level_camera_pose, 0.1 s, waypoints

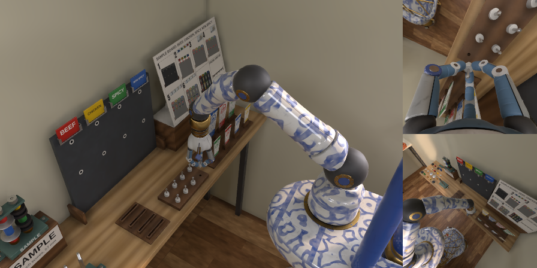R -9 1003 997, -1 100 1, -84 -1 54, 12, tips 0 -17 144, 11 5 146, -11 6 145. Base. Camera 1088, 0 65 76, 100 0 0
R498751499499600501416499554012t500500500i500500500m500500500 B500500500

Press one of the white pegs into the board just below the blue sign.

R492741502481597513418477553000t500506497i486494492m513494493 B499500500
